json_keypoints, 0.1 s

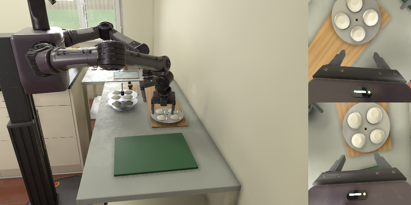R 588 -188 944, 7 26 -96, 95 -31 -1, 90. L 583 3 941, 9 -24 -97, -92 -38 1, 89. Base. Camera 237 -1154 1474, 27 87 -42, 96 -29 1
{"right": {"points": [579.4, -219.6, 1060.0, 535.4, -171.3, 945.3, 640.2, -205.1, 943.6]}, "left": {"points": [572.5, 31.5, 1057.5, 532.7, -18.0, 942.1, 633.3, 23.5, 940.9]}, "base": [0.0, 0.0, 0.000]}

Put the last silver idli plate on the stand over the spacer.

{"right": {"points": [604.8, -222.2, 1035.7, 560.7, -180.5, 918.4, 664.3, -218.0, 917.9]}, "left": {"points": [597.6, 19.1, 1035.0, 556.7, -24.7, 917.6, 656.5, 18.6, 917.2]}}
